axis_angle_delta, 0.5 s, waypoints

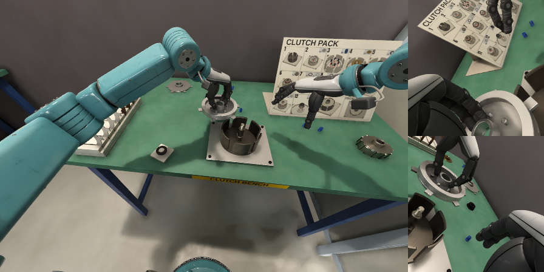R 559 -220 147, 10 9 -99, 77 62 13, 96, tips 15 -12 123, 21 106 124, 4 106 125. L 611 -2 129, 7 -6 -100, -73 68 -9, 27, tips 15 -26 124, 25 -69 125, 7 -67 124. Base. Camera 184 8 424, 67 7 -74, 10 -100 0

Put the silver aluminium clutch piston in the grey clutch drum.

right position: 0.0 0.0 0.0; thumb: 0.0 0.0 0.0; index: 0.0 0.0 0.0
left position: -6.0 -8.0 0.0; rotation: 0.01 0.00 -1.00 16.9; gripper: 1.2; thumb: 0.3 -1.8 -0.5; index: -0.2 1.0 -0.2; middle: 0.0 0.7 -0.2
